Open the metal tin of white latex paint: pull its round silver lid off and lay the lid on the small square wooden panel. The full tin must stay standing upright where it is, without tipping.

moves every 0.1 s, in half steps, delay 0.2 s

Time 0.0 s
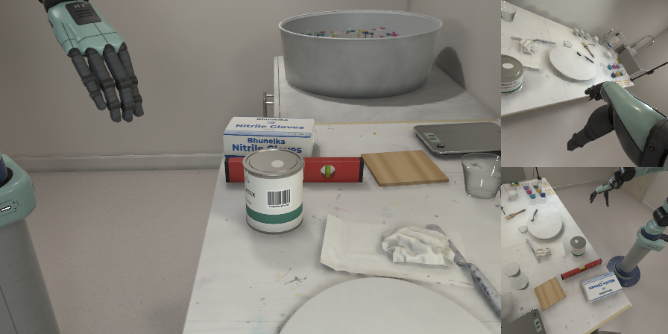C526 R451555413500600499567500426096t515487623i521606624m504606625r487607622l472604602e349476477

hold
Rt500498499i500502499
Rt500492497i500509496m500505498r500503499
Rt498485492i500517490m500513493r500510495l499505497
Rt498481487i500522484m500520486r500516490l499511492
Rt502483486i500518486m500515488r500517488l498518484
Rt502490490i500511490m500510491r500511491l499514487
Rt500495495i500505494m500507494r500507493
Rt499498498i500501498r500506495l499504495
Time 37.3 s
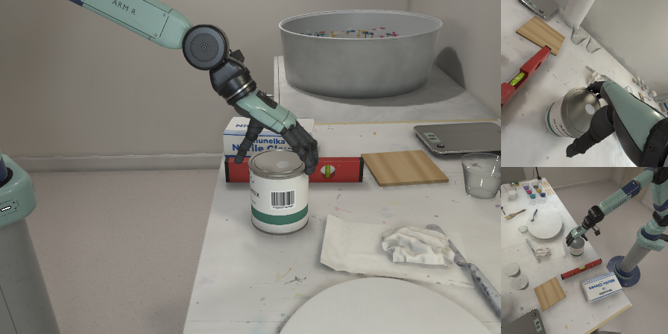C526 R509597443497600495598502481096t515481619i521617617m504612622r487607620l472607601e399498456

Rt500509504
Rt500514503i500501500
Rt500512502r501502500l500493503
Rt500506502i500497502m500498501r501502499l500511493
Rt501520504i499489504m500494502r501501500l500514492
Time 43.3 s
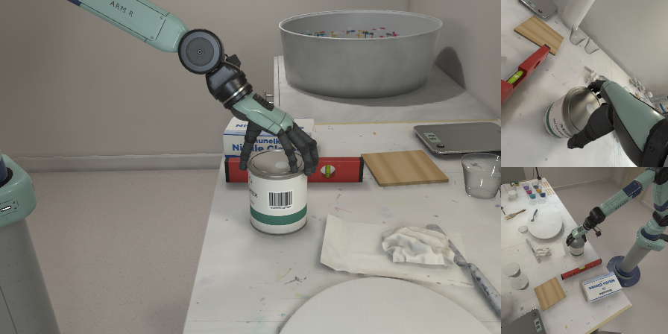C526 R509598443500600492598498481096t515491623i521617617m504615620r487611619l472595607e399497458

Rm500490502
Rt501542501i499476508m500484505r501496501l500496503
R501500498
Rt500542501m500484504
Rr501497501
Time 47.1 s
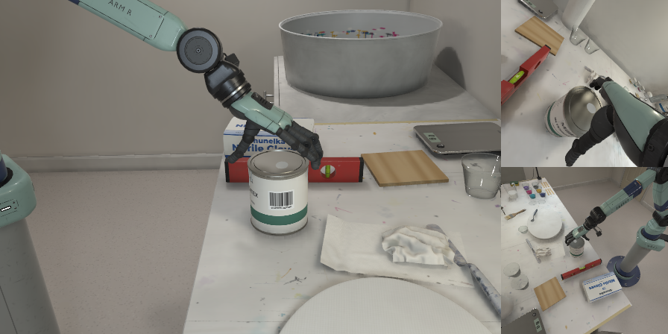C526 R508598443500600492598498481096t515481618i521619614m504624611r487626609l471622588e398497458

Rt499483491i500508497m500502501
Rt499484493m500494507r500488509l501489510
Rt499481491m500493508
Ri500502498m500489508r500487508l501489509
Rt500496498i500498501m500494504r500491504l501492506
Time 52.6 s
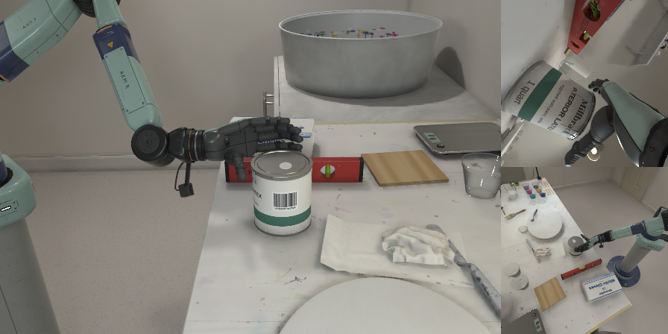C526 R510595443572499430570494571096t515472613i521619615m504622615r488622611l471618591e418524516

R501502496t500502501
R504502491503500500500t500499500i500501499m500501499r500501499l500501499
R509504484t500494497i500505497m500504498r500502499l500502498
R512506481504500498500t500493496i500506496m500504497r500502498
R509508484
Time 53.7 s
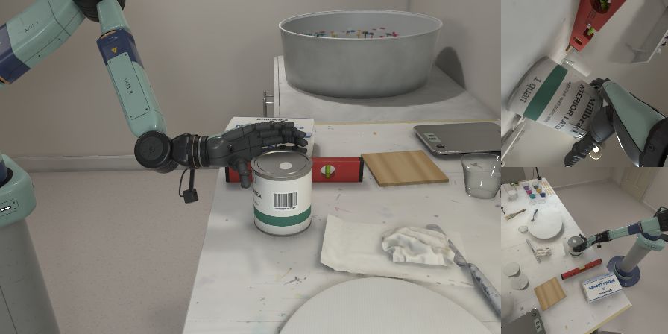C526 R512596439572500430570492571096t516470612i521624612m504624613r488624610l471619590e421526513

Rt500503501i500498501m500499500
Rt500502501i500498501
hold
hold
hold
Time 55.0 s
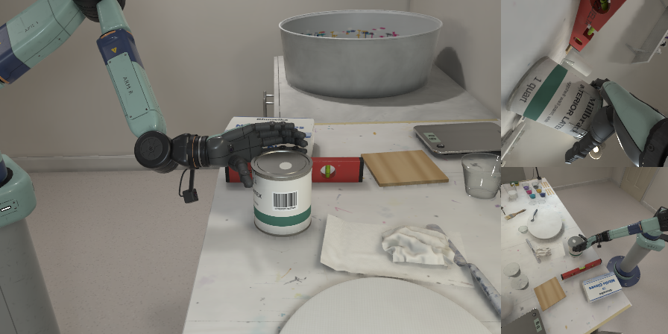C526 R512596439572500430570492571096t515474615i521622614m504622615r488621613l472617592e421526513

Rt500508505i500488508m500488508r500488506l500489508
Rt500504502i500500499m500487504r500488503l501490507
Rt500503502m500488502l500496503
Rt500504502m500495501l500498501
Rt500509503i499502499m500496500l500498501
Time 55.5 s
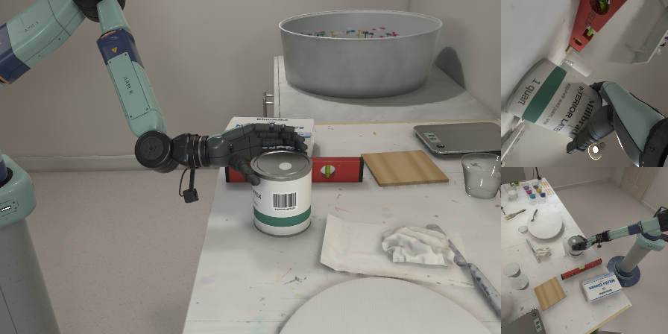C526 R512596439572500430570492571096t515485621i522613620m504603625r488602621l472601604e421526513

Rt500502500i499498501r500501500l500501500
Rt500502500i500496502m500497500l500501499
Ri500495503
Rt500501500m500499500
hold
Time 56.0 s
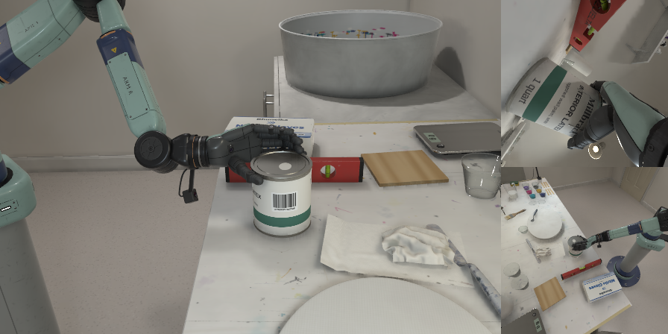C526 R512596439572500430570492571096t515490623i521613620m504599625r488601621l472600604e421526513

Rm500499500r500499500l500500501
R500500497t500506502i499493503m500493500r500495500l500497502
Rt500507503i499490505r500492500l500494503
Rm500494500
Rt500511503i499489505m500496500
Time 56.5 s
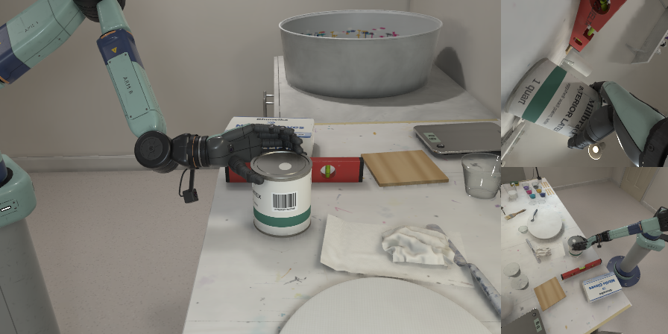C526 R512596439572500430570492571096t515491624i522612621m504593625r488597621l472598606e421526513

Rt501516504
R501498498i499487505
R501494498i499488504
R501490498497500500500
R501488498
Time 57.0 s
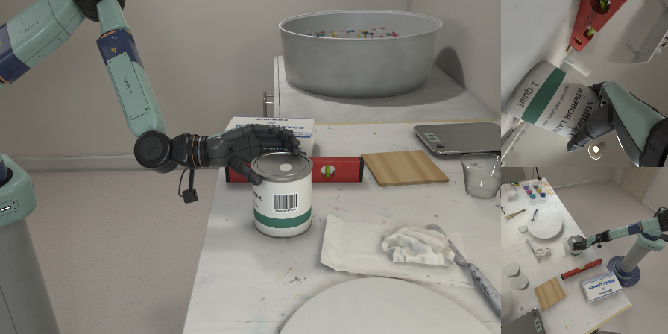C526 R512596439572500430570493571096t515487623i522612621m504590625r488594621l472595607e420526513

hold
R503492500
Rt496518504i497490503
R502494501
hold
hold
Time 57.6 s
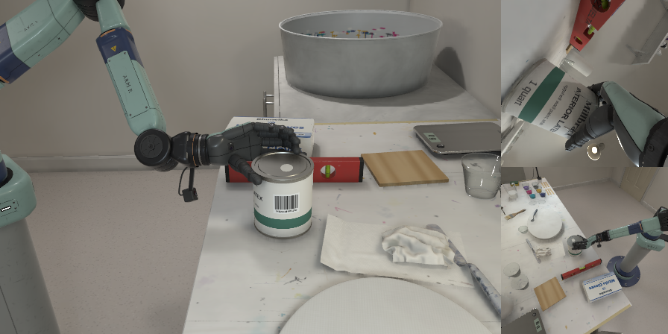C526 R512595439572499430570494571096t518487623i524610622m504590625r488594621l472595607e420525513

R500492500
R500490500
R498488499
R498488499
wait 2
R500492500t494518504i496492503
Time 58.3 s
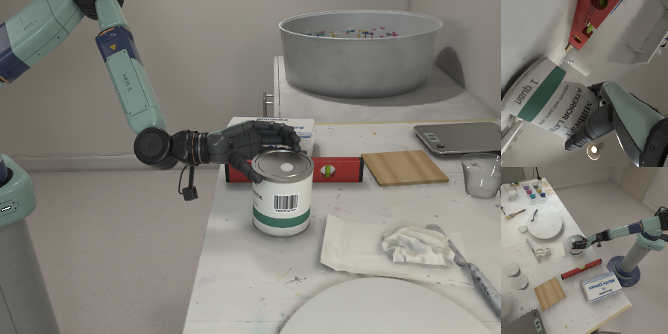C526 R512594439572499430570493571096t519487623i524610622m504590625r488594621l472595607e420524513

R500492500502500501500
hold
hold
hold
R495496506
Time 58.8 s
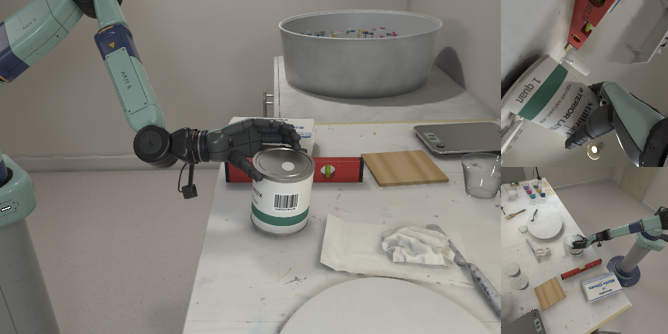C526 R512593439572500430570493571096t519489624i524611622m504590625r488594621l472595607e419524513

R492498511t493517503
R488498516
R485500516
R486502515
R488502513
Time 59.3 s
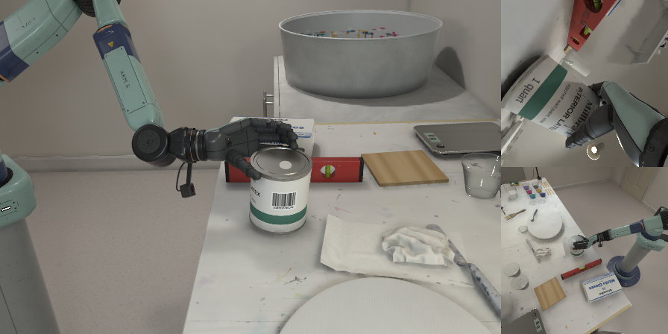C526 R510594441572500430570494571095t519490624i524611622m504590625r488594621l472595607e418523514

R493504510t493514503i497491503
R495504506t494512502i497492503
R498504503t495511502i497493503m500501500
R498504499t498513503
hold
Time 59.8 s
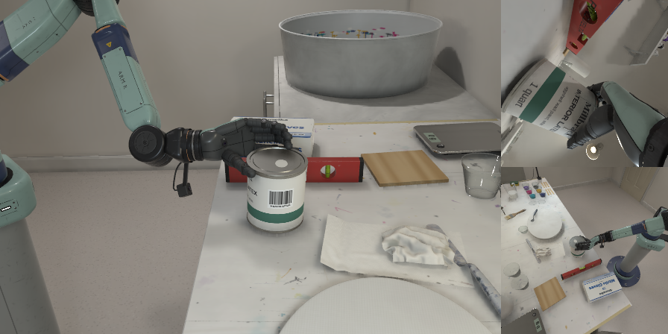C526 R509595443572499430570493571094t516491624i524610623m504590625r488594621l472595607e418523516

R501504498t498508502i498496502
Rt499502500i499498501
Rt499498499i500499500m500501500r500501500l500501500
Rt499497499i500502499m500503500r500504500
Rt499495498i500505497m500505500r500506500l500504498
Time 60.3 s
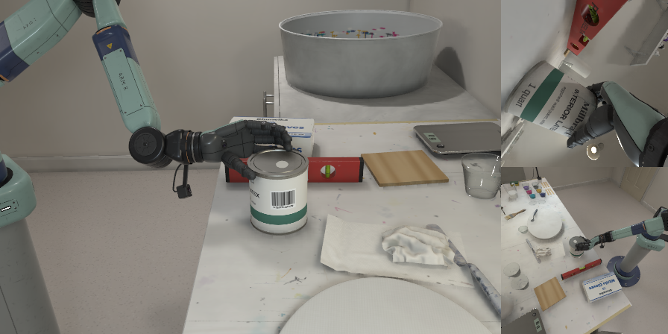C526 R509596443572500430569493572096t517490624i524611622m504591625r488594621l472596607e418524516

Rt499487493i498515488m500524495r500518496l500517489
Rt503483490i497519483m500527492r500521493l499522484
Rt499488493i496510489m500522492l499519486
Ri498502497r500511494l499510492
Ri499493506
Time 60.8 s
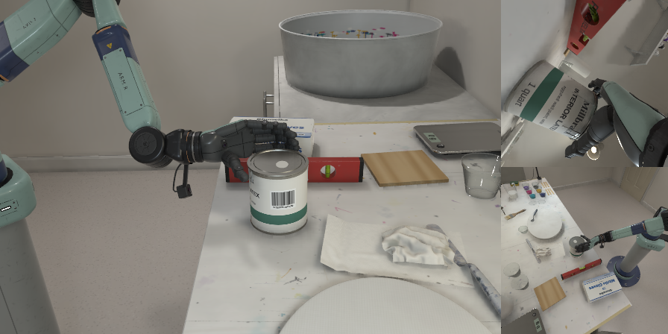C526 R509595443572500430570493571096t517473615i522627608m504617618r488616616l473613596e418524515

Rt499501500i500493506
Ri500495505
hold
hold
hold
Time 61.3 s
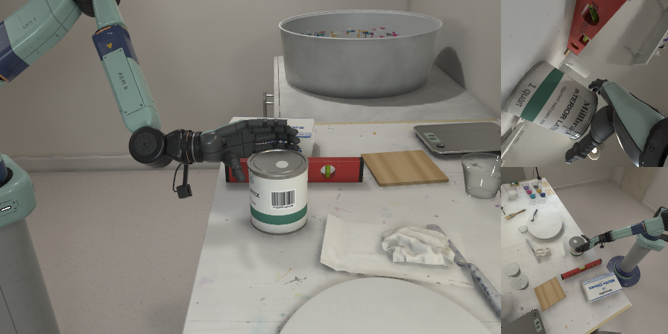C526 R509596443572500430570493571096t515474615i521620615m504620617r488621613l472617592e418524515

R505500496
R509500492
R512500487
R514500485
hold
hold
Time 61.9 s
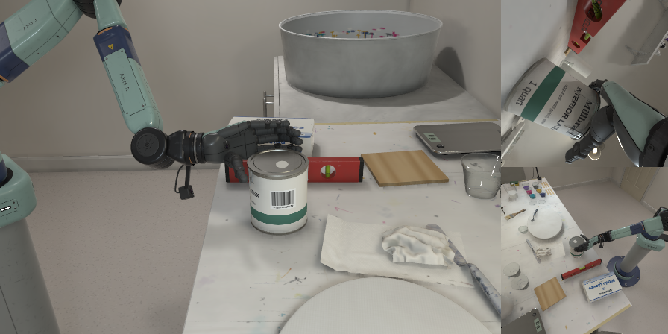C526 R511596441571500430570493571096t515474615i521620616m504620617r488621613l472617592e419524514

hold
Rt500502502i500493505m500494504r500494504l500494505
Rt500511507i500487508m500488508r500488508l500488509
Ri500486508l500489509
Rt500510505i500497501m500488505r500488505l500490507
R499498494t500503501i499495502m500494502r500487502l500491506
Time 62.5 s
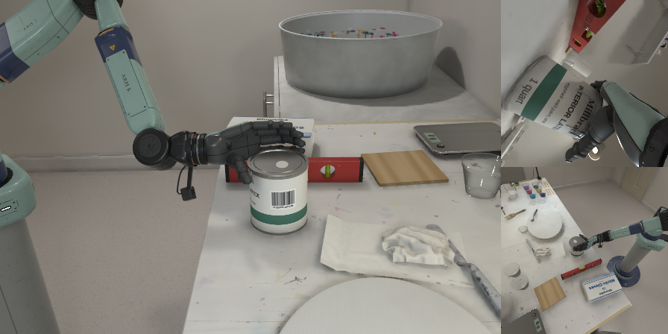C526 R511596441572500430570493572096t515479619i521615620m504613622r488614618l472609599e419525514

Rt499504500i499488504m500495501
Ri499487505
Rt500502500
Rt500503501i499494502
hold
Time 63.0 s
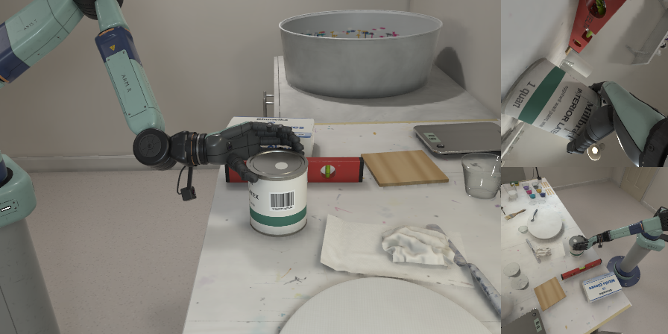C526 R511596441572500430570493571096t515484620i522606624m504603625r488599621l472599605e420525514

hold
R500496500
R501494498
R501492498
R501492498t497502500e499502504
R501490498
R502490501
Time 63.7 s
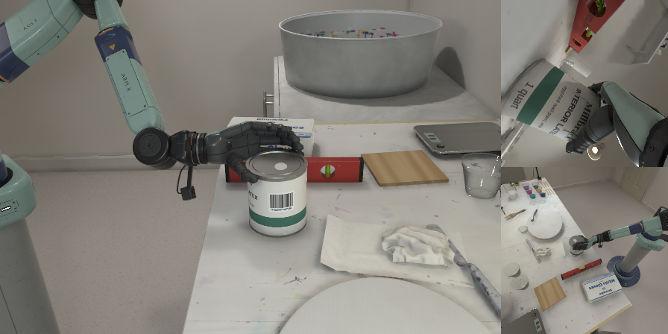C526 R511595441571500430570494571096t517484621i523607624m504603625r488599621l472598605e419524514

hold
hold
R500496500500500500500t493504501i499496502
hold
hold
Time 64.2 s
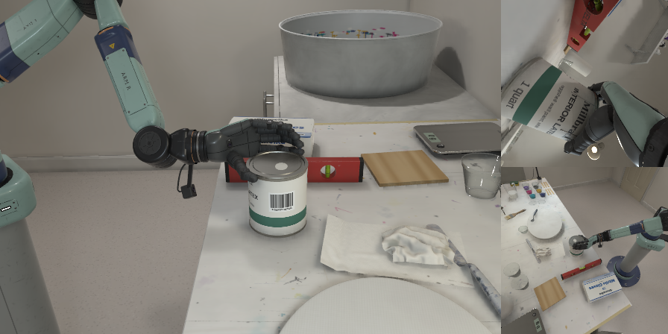C526 R511594441572499430569492572096t520484620i523609623m504603625r488599621l472598605e419524514

R500502500t494503501i500495502
R500506500t498501500i500497501
R500510497498500503500t500499499i500499500m500501500r500501500l500501500
R501514496t500497498i500505498m500504500r500504500l500503499
Rt502495497i500506496m500506498r500506500l500504498
Rt498494497i499511493m500512494r500516495l500512492
Rt497498499i498511492
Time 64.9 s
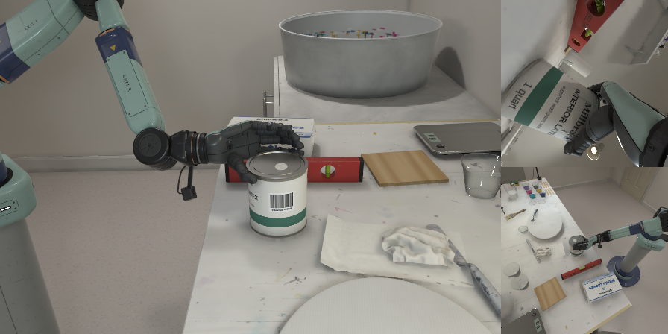C526 R512596440572499430569494572096t520481619i523610623m504605626r488601621l472600605e420526514

Rt495504503i498499500m500493502r500494501l500496502
Rt497511506i499491504r500490504l500494504
Ri500494502
Rt499506503i500496502m500502500r500500501l499503499
Rt500506502i500497501
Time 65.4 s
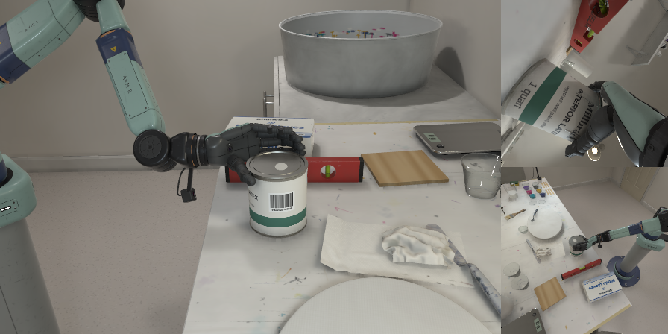C526 R511596440572500430570494572096t516482621i521612622m504604625r488604621l473600605e420526514

Rt500508502i500496502m500504499
hold
hold
Rt500503501i500496501
hold
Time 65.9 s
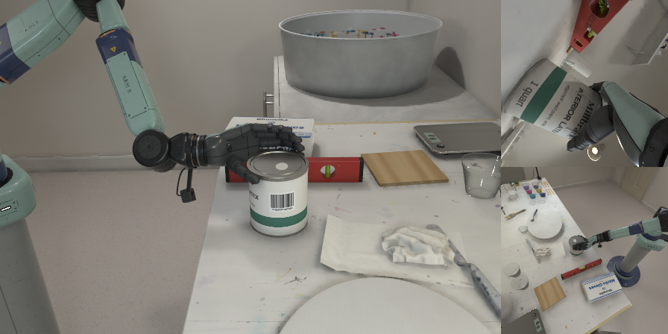C526 R511596440572500430570494572096t515486622i521608622m504608624r488605621l472603603e420526514

hold
Rt500504501i500498501
Rt500505501
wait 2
R502496504499500502500i500497501
R502494504t499502500
R502490504
R500488503t497502500
R499488502
Rt494503501
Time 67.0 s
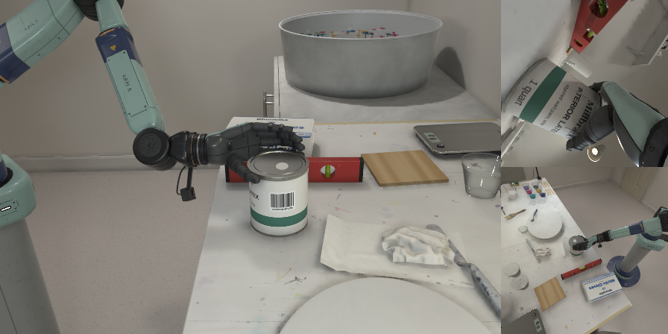C526 R511596440572500430570495572096t518487622i522608622m504608624r488605621l472603603e419525514

hold
hold
hold
Rt493507501
Rt494508501i497495501m500499500
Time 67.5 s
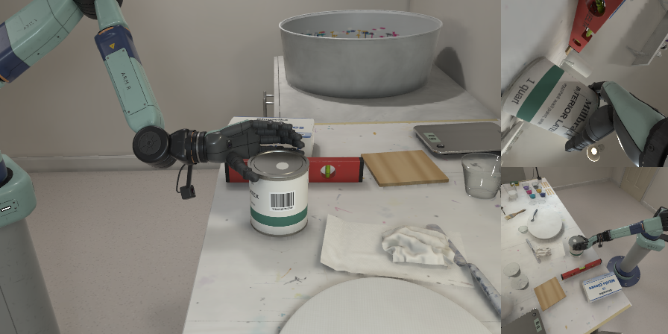C526 R511595441572499430570495572096t518486622i524610622m504608624r488605621l472603603e419525515

R501494498i497494502
R501492498t495505501i497494502
R501490498
R500490500
hold
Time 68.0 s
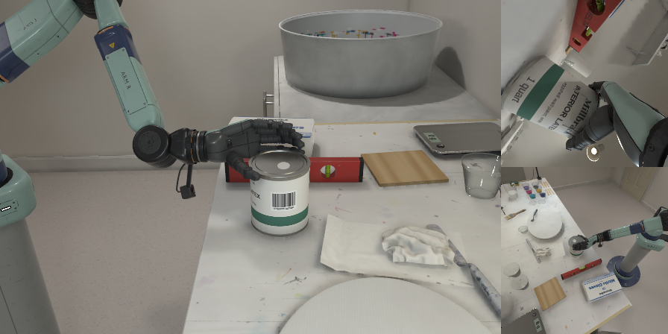C526 R511594440572499430570495572096t516487622i523611621m504607624r488605621l472603603e419524515

Rt502505501i500493502m500499500r500499500l500499500
Rt503508503i501490504m500493501r500494500l501495503
Rt503509504i500492504
Rt502510503i500491503m500493501r500494500l500496503
Rt503506502i501494502m500498501l500498501
